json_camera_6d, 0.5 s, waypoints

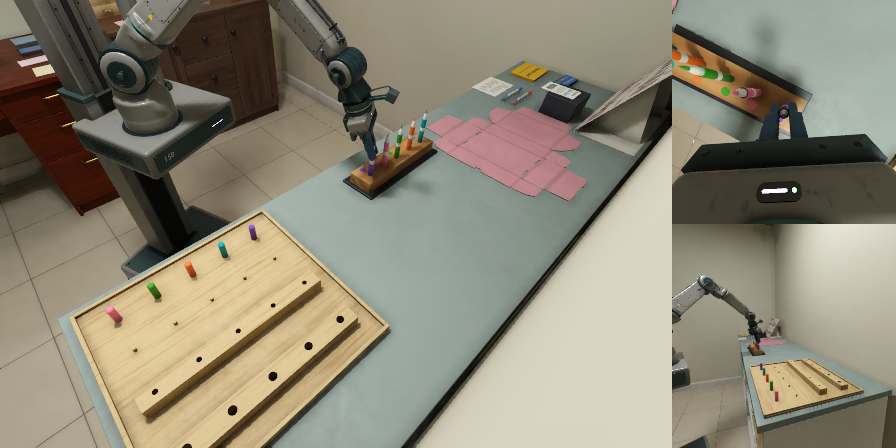R 96 -188 913, 32 70 64, -23 71 -66, 13. Camera 657, 2 -68 -73
{"arm": {"position": [0.096, -0.188, 0.913], "rotation": [0.918, -0.062, -0.392, -0.234, 0.712, -0.662], "gripper": 0.013}}

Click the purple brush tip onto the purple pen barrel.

{"arm": {"position": [0.096, -0.193, 0.909], "rotation": [0.919, -0.059, -0.389, -0.234, 0.712, -0.662], "gripper": 0.000}}
